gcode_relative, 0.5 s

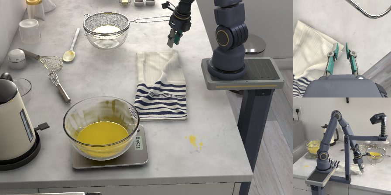R 265 -278 44, 16 -20 -97, -78 -62 0, 22. Camera 441 1156 879, -4 -79 -62, -100 4 0

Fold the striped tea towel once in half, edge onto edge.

G91 G1 X1.0 Y-0.5 Z-15.2 A0.0 B0.0 C0.0 S21.3
